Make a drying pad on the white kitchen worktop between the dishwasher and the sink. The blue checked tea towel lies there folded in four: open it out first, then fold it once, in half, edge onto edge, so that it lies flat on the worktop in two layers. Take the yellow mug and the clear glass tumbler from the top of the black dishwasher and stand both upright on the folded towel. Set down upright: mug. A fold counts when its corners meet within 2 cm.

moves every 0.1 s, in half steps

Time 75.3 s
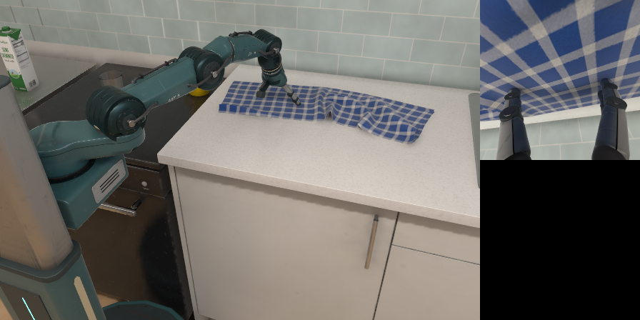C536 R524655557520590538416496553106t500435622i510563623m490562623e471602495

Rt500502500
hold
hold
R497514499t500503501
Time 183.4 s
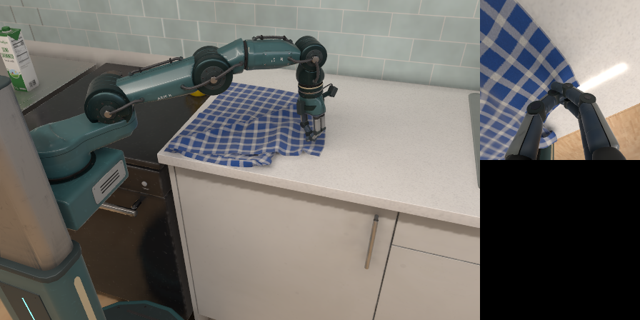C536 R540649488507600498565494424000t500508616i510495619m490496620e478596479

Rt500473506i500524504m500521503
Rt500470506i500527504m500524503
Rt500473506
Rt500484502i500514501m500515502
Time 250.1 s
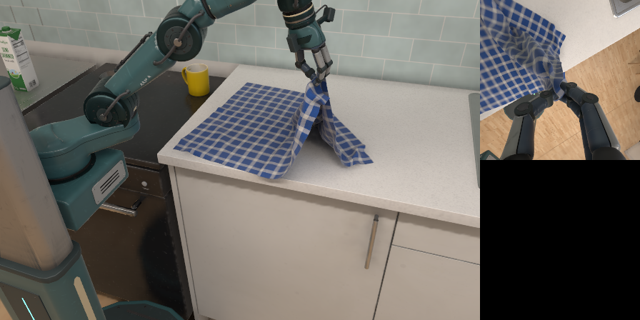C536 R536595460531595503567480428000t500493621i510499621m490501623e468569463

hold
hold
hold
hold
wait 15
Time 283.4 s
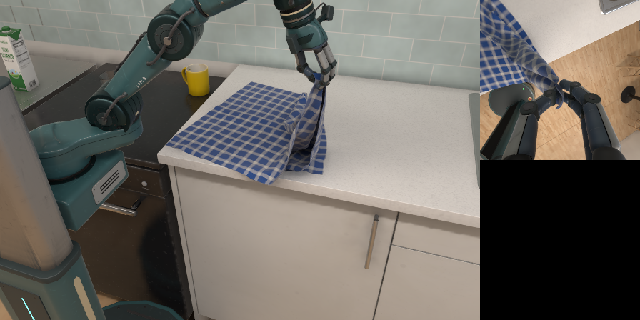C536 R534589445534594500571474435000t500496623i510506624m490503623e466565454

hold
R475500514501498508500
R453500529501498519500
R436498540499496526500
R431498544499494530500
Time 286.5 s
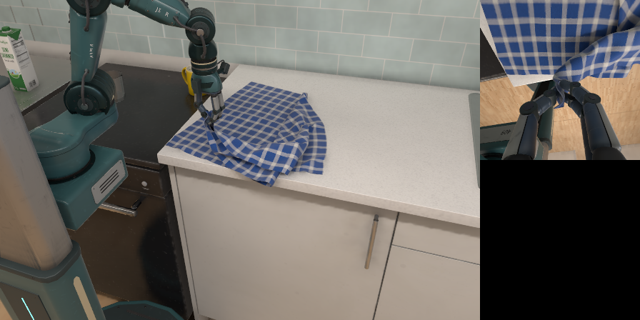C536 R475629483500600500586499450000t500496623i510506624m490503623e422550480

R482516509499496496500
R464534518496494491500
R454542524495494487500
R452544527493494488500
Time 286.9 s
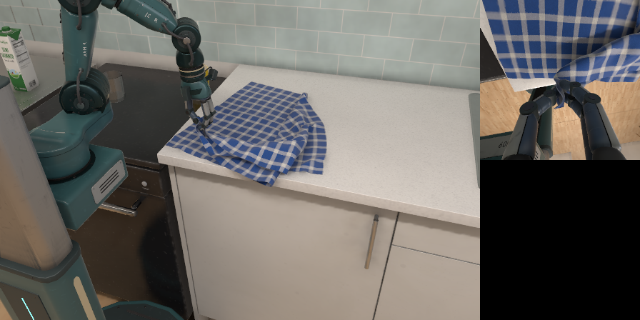C536 R468637487507600497588492453000t500496623i510506624m490503623e417550482

R454544526493494488500
R455542528492494486500
R455542528492496484500
R454540526492496484500
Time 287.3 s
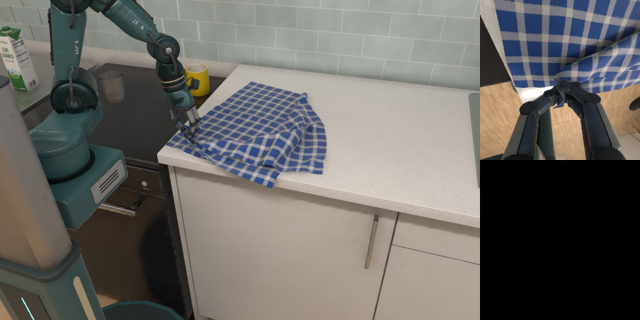C536 R458646494518598491588480457000t500496623i510506624m490503623e410550485

R462532523494496485500e469510520
R472522517496496489500e472512517
R484512508
hold
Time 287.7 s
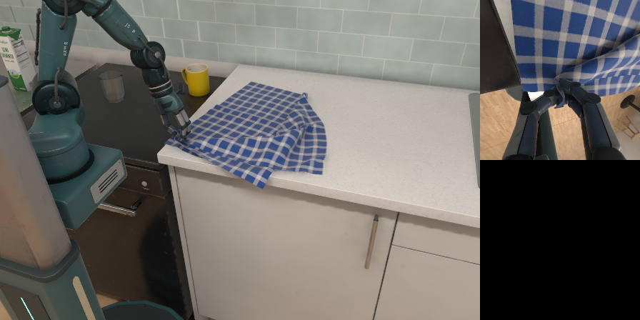C536 R453650497525596489588473460000t500496623i510506624m490503623e405552488

hold
hold
hold
hold
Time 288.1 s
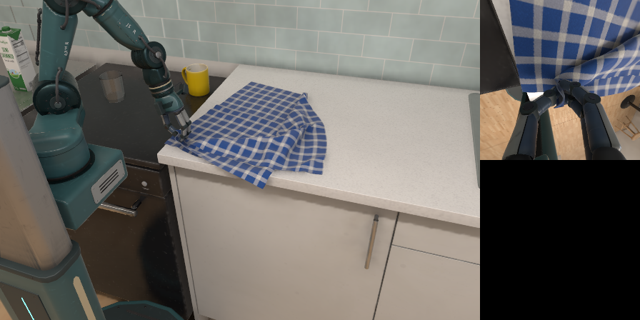C536 R453650497524596489587473460000t500496623i510506624m490503623e405552488

hold
hold
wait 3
R500504500501500502500
R498508505501500504500
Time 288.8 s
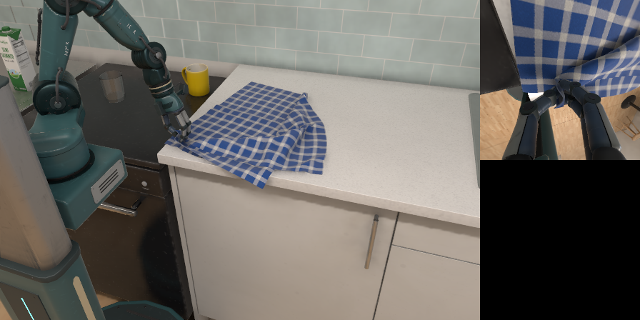C536 R453651497524597489588474460000t500496623i510506624m490503623e406552489

R497510508502500506500
R497510508504500505500
R497510508504500505500
R496510506502500506500
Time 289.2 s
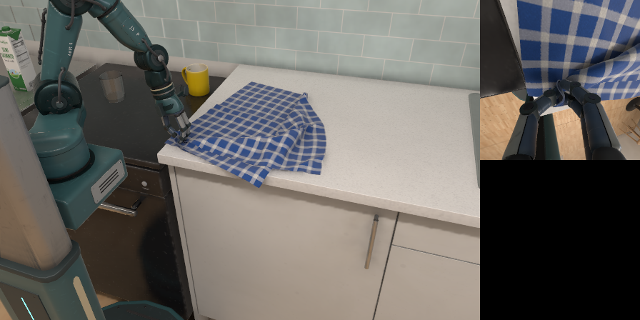C536 R452653499521597491588478459000t500496623i510506624m490503623e408553490

R499506503
hold
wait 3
R501500497
hold
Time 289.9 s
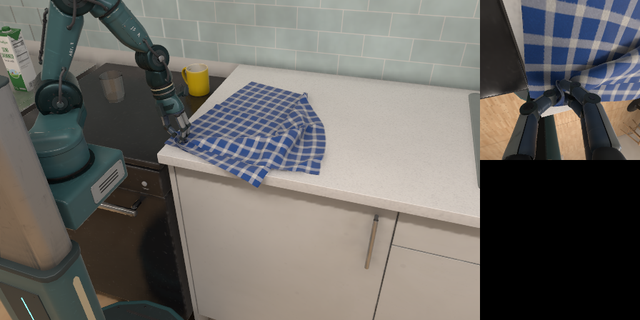C536 R452653500519598491589479459000t500496623i510506624m490503623e409553490

hold
hold
R501500497
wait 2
R501500497
hold
Rt500526482i500477487m500482489
Rt500512491i500489493m500493495
Rt500495498i500503498m500507499
Rt500489500i500508499m500511501
Rt500488500i500509499m500512501
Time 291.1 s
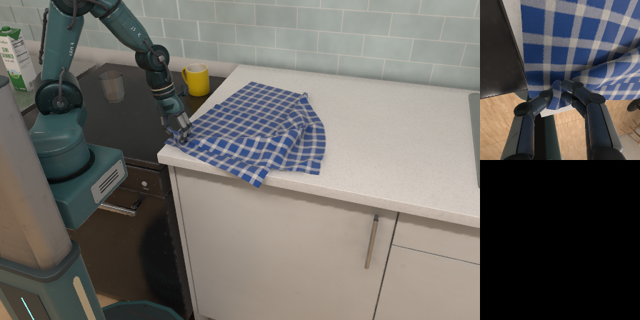C536 R452653500519598491589479459006t500490622i510510623m490509623e409553490

Rt500491501i500507500
Rt500497500i500503500m500503500
hold
Rt500501500
Rt500504498i500497499m500497499
Rt500508497i500495498m500494498
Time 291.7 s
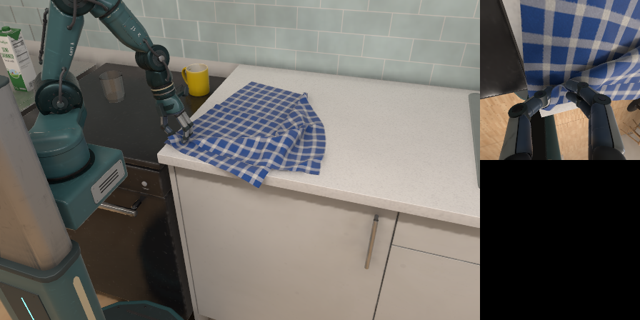C536 R452653500519598491589479459014t500485622i510514623m490514623e409553490

Ri500494498m500494498
Ri500496499
Rt500501500i500499500m500499500
Rt500499501i500501501
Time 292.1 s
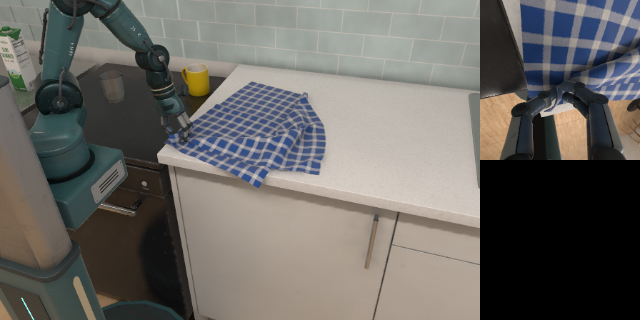C536 R452653500519598491589479459003t500492619i510509621m490509621e409553490

Rt500497502i500502501m500502501
R494500500505504509500i500502501m500502501
R483502506510508522500t500498501
R477504513510506522500i500501501
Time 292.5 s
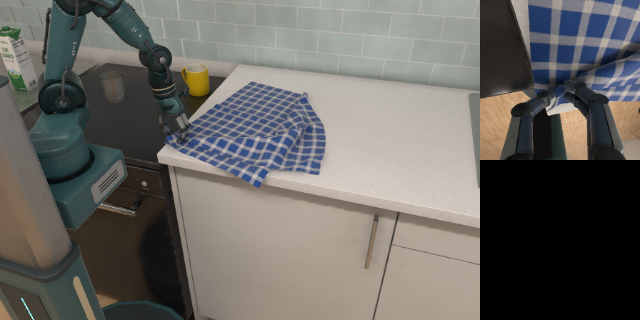C536 R449654501510599495589489455007t500489621i510511622m490511622e410553490

R477502518507502512500t500499501m500501501
R475500518t500499501
R473498519
R475488518t500497500i500502500m500502500
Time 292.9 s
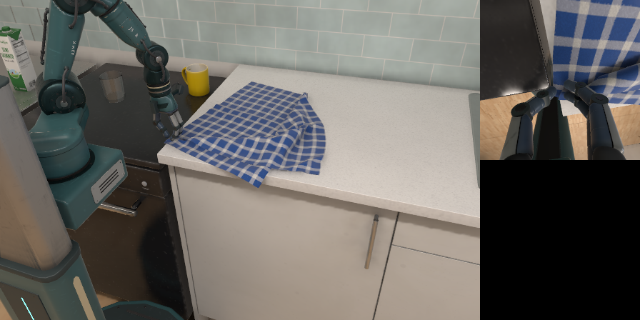C536 R444654506507600497589492455009t500488622i510512623m490512623e409553491

R479472517501502502500t500497500
R494462511503502503500m500502500
R501474504
hold
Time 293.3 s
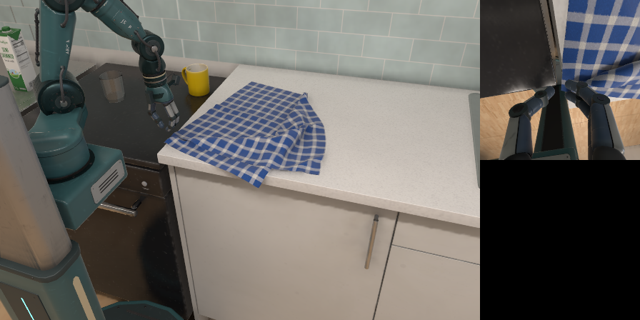C536 R442648508505600498589494454014t500485622i510514623m490514623e403551489

R503500497
hold
hold
R502472499t500491500i500509500m500509500
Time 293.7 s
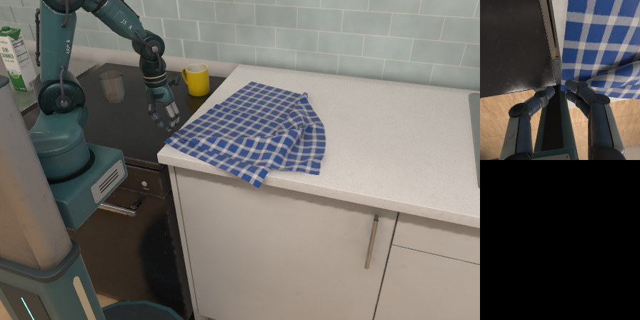C536 R442648508505600498589494454015t500485622i510514623m490514623e403551489

R509446501
R538442505501500502500t500493500
R570452514
R593472520501500504500
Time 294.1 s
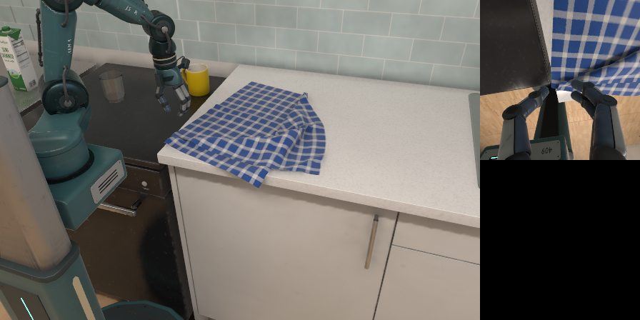C536 R449637510505600498589495454031t500476622i510522623m490522623e404550488

R603486523
R605492522501498504500
R605492522
R605494522503500501500
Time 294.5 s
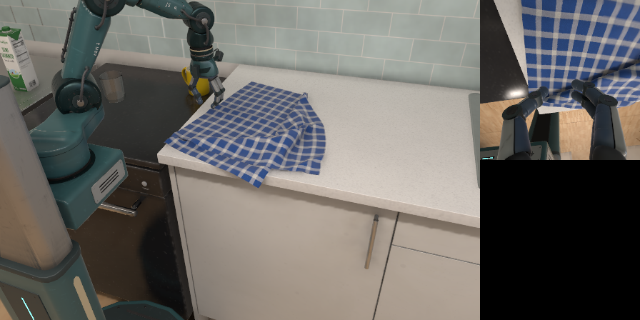C536 R474634516502600498589498455032t500476622i510523623m490523623e423555493

R605494522504500500500
R605496522506500500500
R603498523509498496500
R602502525515498490500
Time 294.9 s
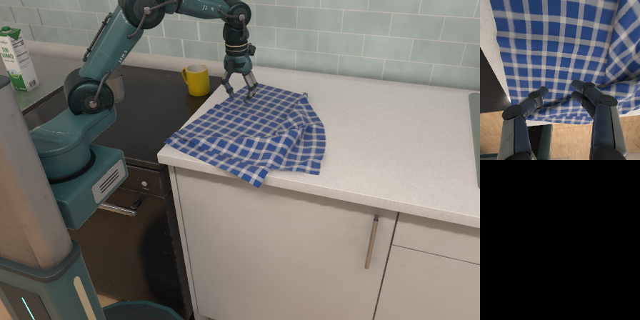C536 R496634521502600503589499455032t500476622i510523623m490523623e442563496

R602506525520498484500
R601508523521498481500
R599510524522498479500
R592510522522498479500
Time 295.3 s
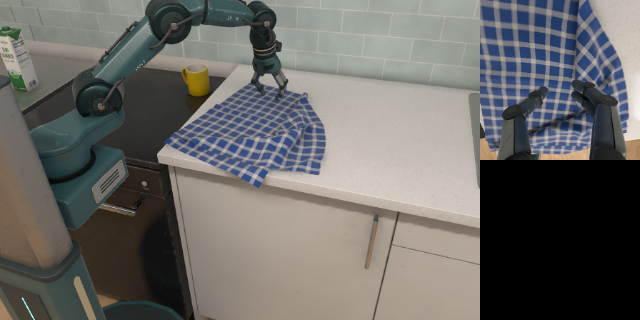C536 R518636527514597517590494456032t500476622i510523623m490523623e456572495

R581512520521498481500
R559518514514498486500
R535524508510498492500
R515516505
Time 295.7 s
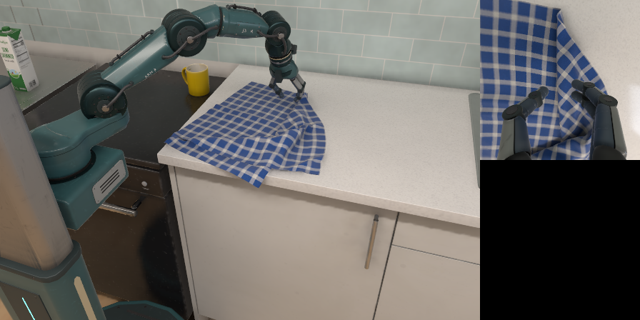C536 R529640530521594526590492457032t500476622i510523623m490523623e463579494

hold
R497498499501500497500
hold
R497498499
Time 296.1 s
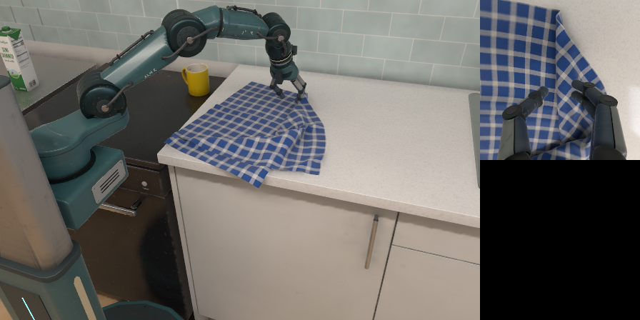C536 R529640530522594526590491457032t500476622i510523623m490523623e464580494

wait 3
R497498499
hold
hold
R499520503497504499500t500499500i500501500m500501500
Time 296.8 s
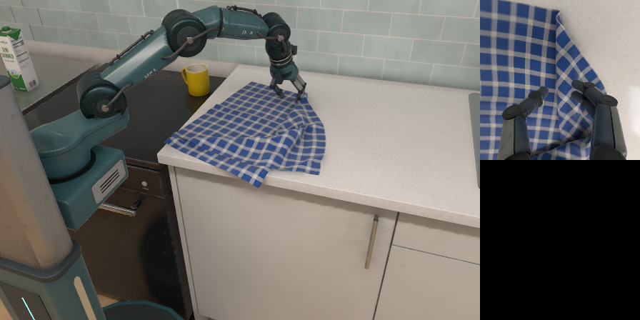C536 R529640530522594526590491457032t500476622i510523623m490523623e464580494

R503542507495506498500
R506552510494506496500
R508548510
R505538509499502498500
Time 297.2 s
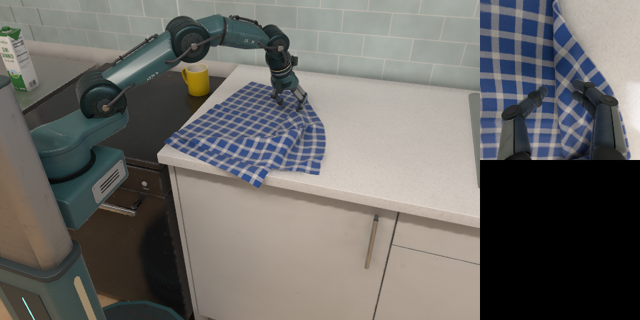C536 R530649532524594522588488454033t500475622i510523623m490523623e465585497

R504526505
R503512501
hold
R497500499
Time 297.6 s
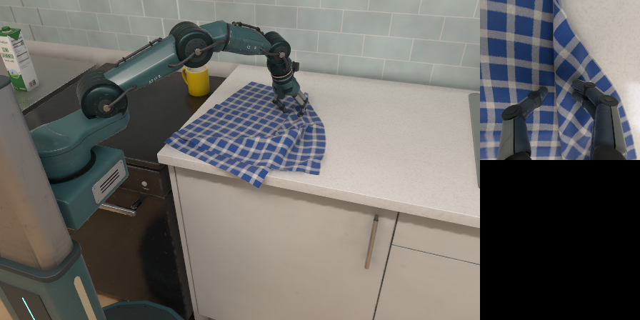C536 R532654533525594522588488453034t500475622i510524623m490523623e466588497

hold
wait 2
Rt500505500i500495500m500495500
hold
Rt500505500i500495500m500495500
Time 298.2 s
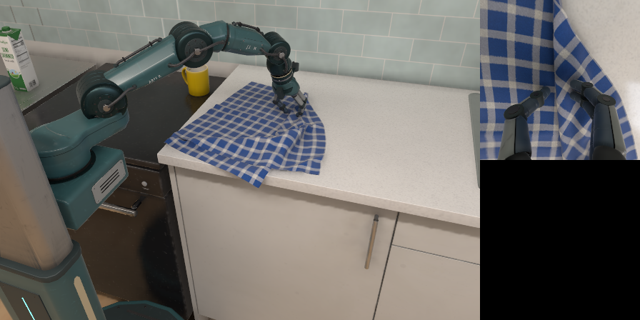C536 R532654533525594522588488454026t500480622i510520623m490520623e466588497

Rt500505500i500495500m500495500
Rt500505500i500495500m500495500
Rt500505500i500495500m500495500
Rt500505500i500495500m500495500
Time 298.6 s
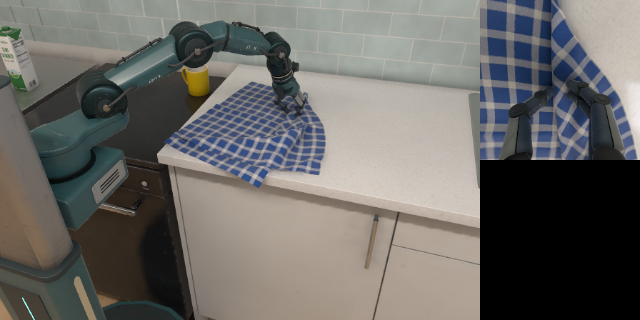C536 R532654533525594522588488454015t500485622i510514623m490515623e466588497

Rt500505500i500495500m500495500
Rt500505500i500495500m500495500
Rt500505500i500495500m500494500
Rt500505500i500495500m500494500
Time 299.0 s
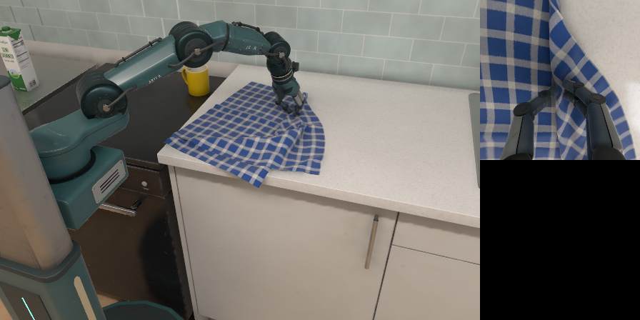C536 R532654533525594522588488454004t500491622i510509623m490510624e466588497

Rt500505500i500495500m500494500
Rt500505500i500495500m500494499
Rt500505500i500495500m500493499
Rt500506499i500493499m500493499
Rt500501499i500492499m500497499
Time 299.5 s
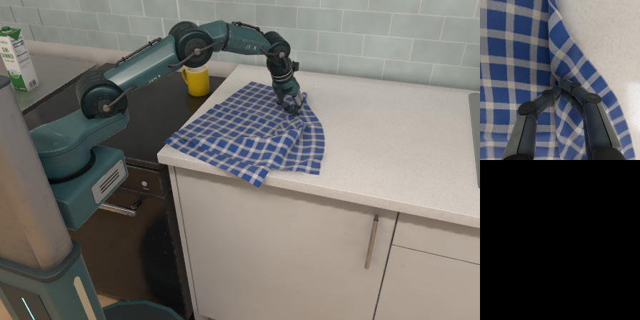C536 R532654533525594522588487454000t500494624i510506625m490508625e466588497

Rt500513493i500488494m500488494
Rt500524486i500481489m500480490
Rt500531478i500476484m500474485
Rt500531479i500476485
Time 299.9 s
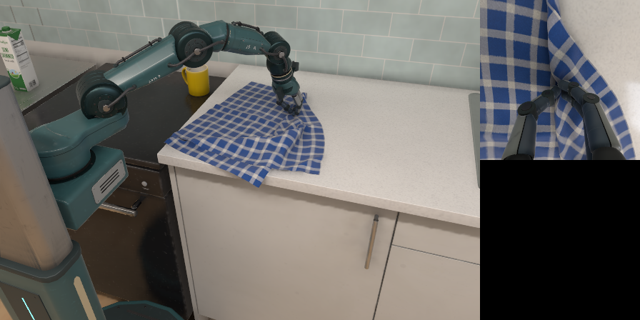C536 R532654533525594522588487454000t500496622i510503623m490506623e466588497

Rt500530479m500474486
Rt500526481i500480487m500478487
Ri500484490
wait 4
R499492498
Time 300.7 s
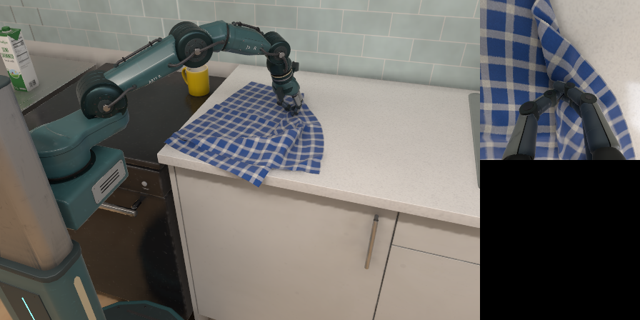C536 R532654533525594522588488454000t500498622i510497621m490504623e466588497

R501482497
R504476499
R506472498
R507474497
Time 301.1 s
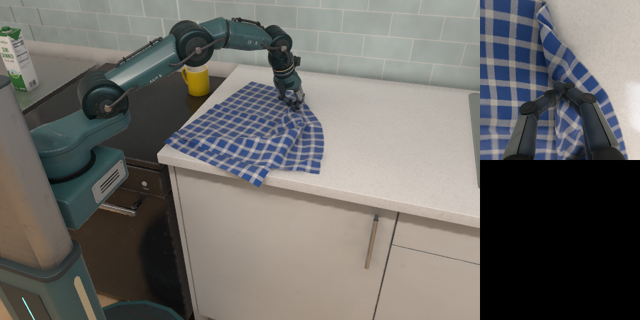C536 R533649533525594522588488454000t500498621i510497621m490504623e467587497

R507478497
R504486499
R501494497
hold
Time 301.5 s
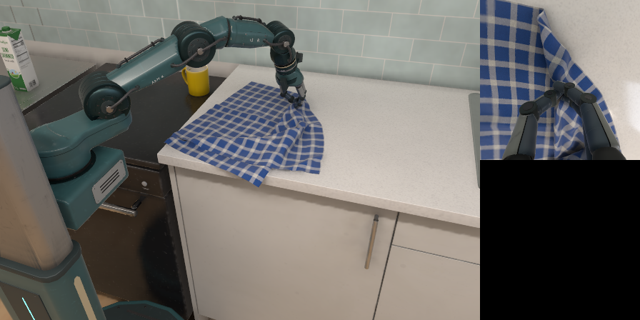C536 R534647533525594522588488454000t500498621i510497621m490504623e468587496

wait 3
R513492499502506493500
R530486499503510486500
R540488499505512481500
R545494500509514479500
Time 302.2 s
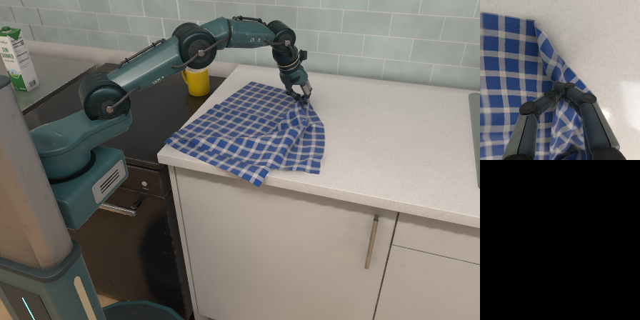C536 R540646533534591522584482448000t500498621i510497621m490504623e468588496

R547500499513514478500
R549506498516514479500t500523483i500490493
R547512499516512479500
R544518496516512479500
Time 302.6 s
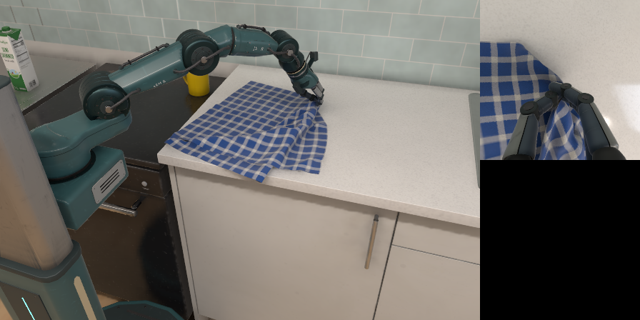C536 R551647533549583527575476438000t500500621i510492618m490505623e470593495

R533520498513508484500e506532498
R525520499510506488500
R515512499
R502504499503502497500
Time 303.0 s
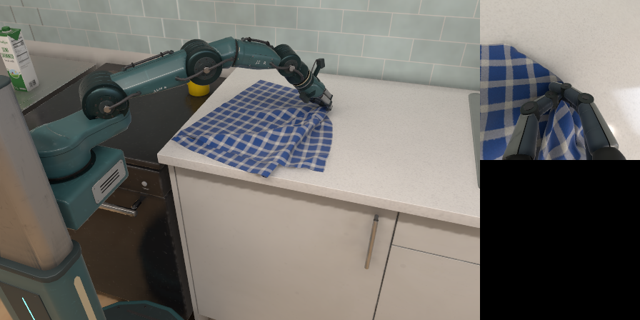C536 R557651533558576530569474433000t500500620i510492618m490505623e471598495

Rt500523483
hold
R497498499
hold
R493490498498498501500
